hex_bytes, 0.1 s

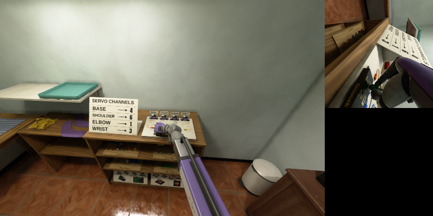R -22 648 667, 6 69 72, -99 -6 13, 0, tips 16 37 121, 16 58 121, 7 32 70, -8 28 64, -17 31 57. Base. Camera 705, 0 55 84, 100 0 0

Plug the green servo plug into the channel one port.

8048028047ED801803FFF800800800800800800800800800800800800800800800800800800
